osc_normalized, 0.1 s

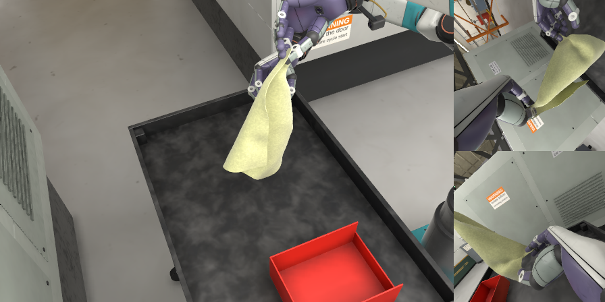R 543 -202 1070, 30 89 -34, 95 -32 0, 37, tips 15 22 122, 21 73 123, 4 74 123, -13 73 119, -28 76 108. L 571 -101 1255, 73 62 -30, -58 79 21, 0, tips 14 -44 122, 21 -55 121, 3 -48 123, -12 -48 119, -28 -50 106. Camera 853 438 1698, -19 -64 -74, -93 36 -8

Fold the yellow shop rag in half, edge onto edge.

[0.000, 0.000, 0.000, 0.000, 0.000, 0.000, 0.21, 0.000, 0.000, 0.000, 0.000, 0.000, 0.000, 0.000, 0.000, 0.000, 0.000, 0.000, 0.000, 0.000, 0.000, 0.000, 0.000, 0.000, 0.000, 0.000, 0.000, 0.000, 1.00, 0.000, 0.000, 0.000, 0.000, 0.000, 0.000, 0.000, 0.000, 0.000, 0.000, 0.000, 0.000, 0.000, 0.000, 0.000]
